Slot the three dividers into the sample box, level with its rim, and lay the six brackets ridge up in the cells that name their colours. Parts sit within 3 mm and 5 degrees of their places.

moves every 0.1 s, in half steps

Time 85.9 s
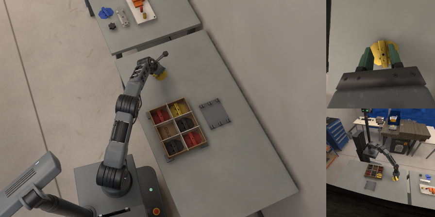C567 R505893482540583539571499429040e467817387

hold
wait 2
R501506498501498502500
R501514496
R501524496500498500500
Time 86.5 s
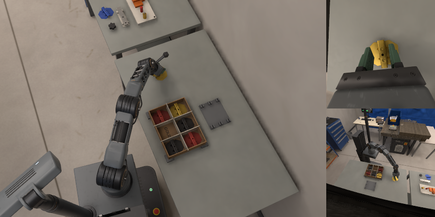C567 R506894482539583540571500430040e467817387

R499530498
R500530500
R500524500500500500490
R501516498
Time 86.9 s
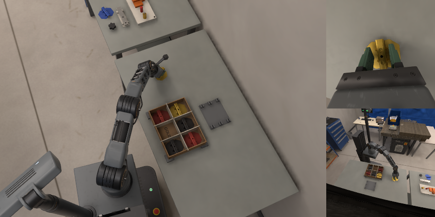C567 R506900481539583540572500430039e467820388

R500508500
R500504500
hold
R500500500500500500470
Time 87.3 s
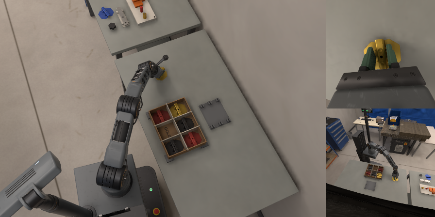C567 R506901481539583540572500430030e467821388

hold
hold
hold
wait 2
R500492500
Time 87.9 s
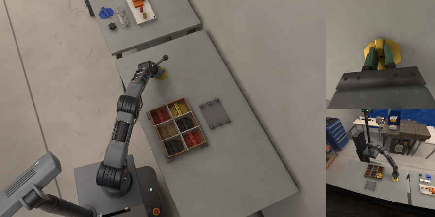C567 R506901481539583540572500430020e467821388

R501480498
R502456491500504500500
R504434478500512500500
R508426450500530500500
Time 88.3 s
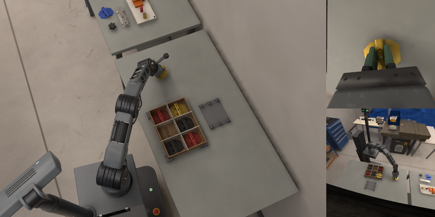C567 R506891478541583538567500426020e467814386

R512436419500546500500
R516458391500562500500
R518480376500572500500
R517494368499576498500
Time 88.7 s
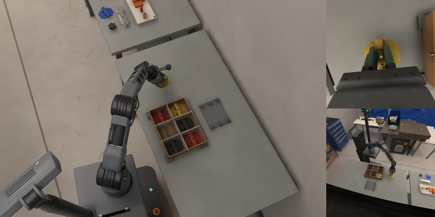C567 R509884456553583517529501404020e465799378

R517498366499578498500
R517500366498578501500
R517502366498578501500
R515500366498576501500
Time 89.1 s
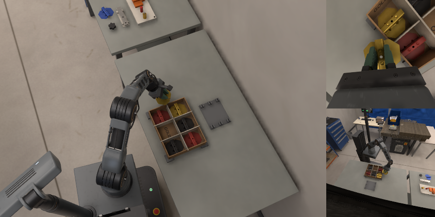C567 R512884428554583486475501403020e466791372

R512500365498576501500
R510500366500578500500
R509500368498578499500
R509500374498574499500
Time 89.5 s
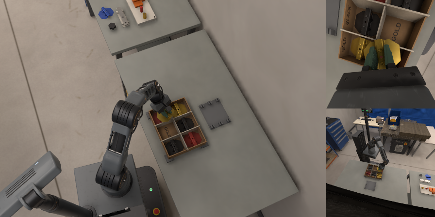C567 R514884401540583460428500430020e469785365

R507500381498570501500
R505500405500556500500
R502502437498538501500
R501510466498522501500
